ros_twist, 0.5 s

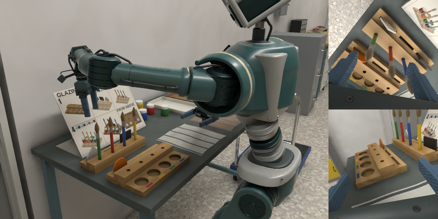R 329 -112 118, 25 96 -9, 97 -25 0, 110. L 547 271 237, -10 -4 -99, 51 -86 -2, 80. Base. Camera -287 925 614, 56 -75 -35, -80 -60 -1

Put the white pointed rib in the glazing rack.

right_twist: {linear: {x: 0.000, y: 0.000, z: 0.000}, angular: {x: 0.00, y: 0.00, z: 0.00}}
right_gripper: {position: 0.110}
left_twist: {linear: {x: 0.032, y: 0.001, z: -0.020}, angular: {x: -0.04, y: 0.05, z: -0.70}}
left_gripper: {position: 0.080}
cmd_vel: {linear: {x: 0.000, y: 0.000}, angular: {z: 0.000}}
